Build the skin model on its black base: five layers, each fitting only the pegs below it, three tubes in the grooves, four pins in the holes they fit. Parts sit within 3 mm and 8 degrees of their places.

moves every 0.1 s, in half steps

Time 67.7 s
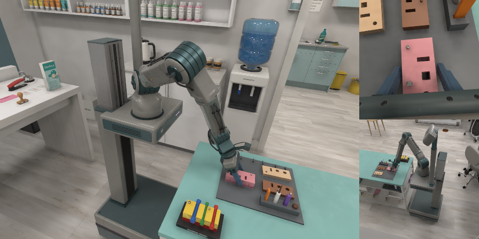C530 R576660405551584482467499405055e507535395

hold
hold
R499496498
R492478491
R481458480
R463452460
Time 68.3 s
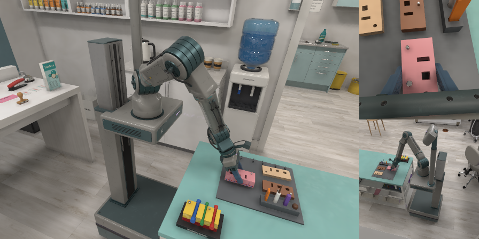C530 R574656403551584482467499405056e504530396

R449456440
R439462429
R436466426
R436470426
R436472426
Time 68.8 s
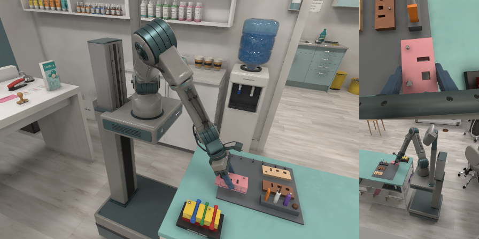C530 R558646385551584482467499405056e483521395

R436474426
R434476425501502498500
R435478423
R435480423
R437484428
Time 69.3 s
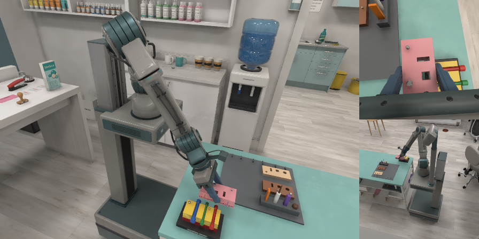C530 R540640365552584482467500406056e463519395

R442490433
R455502447
R469512464
R485510481
R494504492
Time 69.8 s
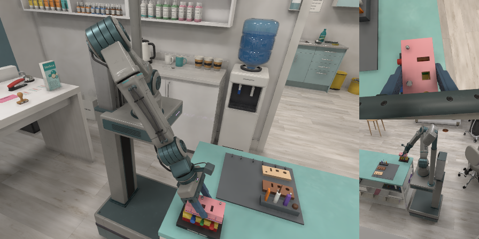C530 R529641353552584482467500406056e454522393

hold
hold
R497502512
R493506523
R494512521499500502500
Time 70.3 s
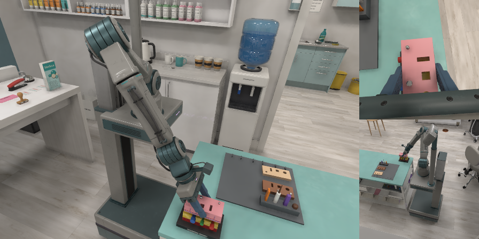C530 R529641355551584482466500406056e453522393

R497516512
R501516504
R499516502
R499514502
R499512502
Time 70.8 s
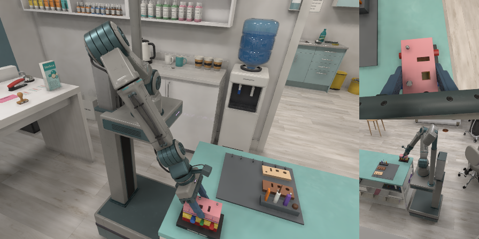C530 R528646356551584482467499406056e454525391

hold
R498502501
hold
hold
R500498500
hold
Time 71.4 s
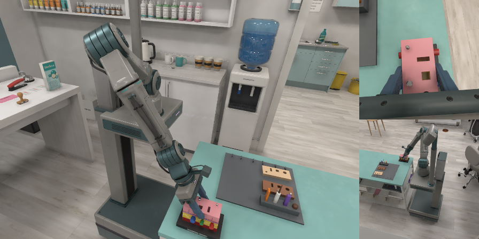C530 R528646356551584482467499406056e453525391

hold
hold
R500500500500500500514
R500500500500500500512
hold
hold
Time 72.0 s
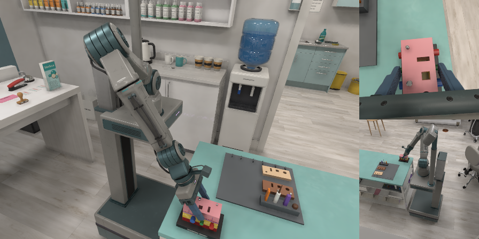C530 R528646356551584482467499406068e453525391

R498490501
R488468505
R490446514
R513436529
R547442540502500501500
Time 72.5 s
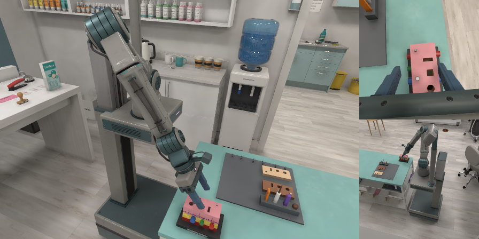C530 R529635360551584481466499406068e453517397

R574462546501500502500
R586480548501500502500
R591490547501500504500
R593494547501500504500
R594496548
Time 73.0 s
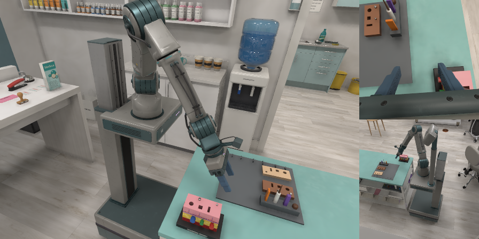C530 R553631373548586483466500406068e477509405

R593500545501500502500
R594502543501500504500
R596506544501498504500
R594510543501498502500
R592516541501500502500
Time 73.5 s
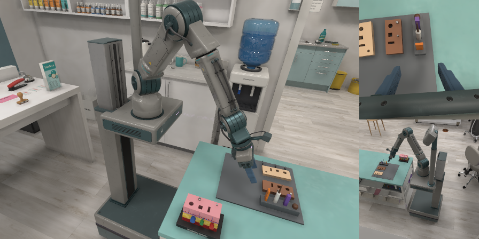C530 R579632384546587484467500406068e503509415

R593522539501500504500
R593530539
R588540534501500502500
R580552527501500502500
R571564520
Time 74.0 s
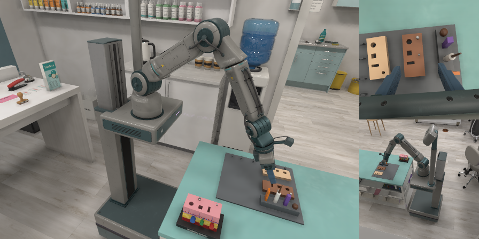C530 R603643393543589486468501405068e528519427

R557568512499500502500
R539560503
R521544500
R509524498
hold
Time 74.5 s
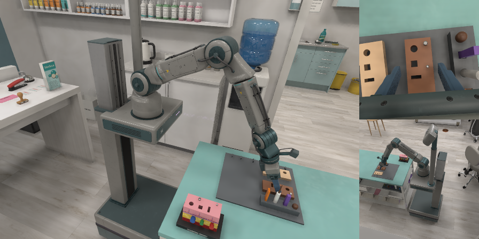C530 R610655394543589485467500405068e538532427

hold
hold
R505514497
R509528496
R509532496
R507524498
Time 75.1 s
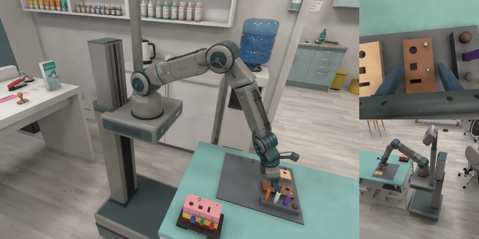C530 R612660393543589485467500405068e540537426

R502514499
R502506499
hold
R500500500
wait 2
R500500500498500499479
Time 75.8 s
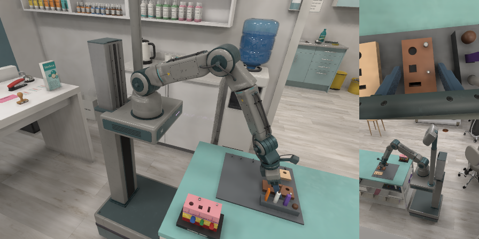C530 R612662393543589485467500405068e541538426

hold
hold
hold
R498484499
R498454499
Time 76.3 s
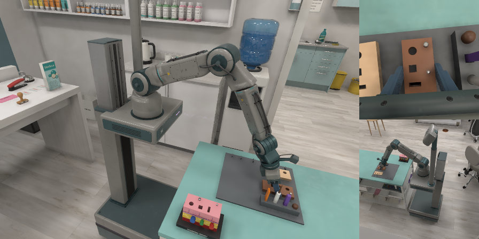C530 R612661393543589485467499405056e540537426

R494426498500496500500e474446509
R485410496500488500500e458434501
R480416490500480500500e451442488
R481436493502470501500e452460472
R481458494502464501500e453478460
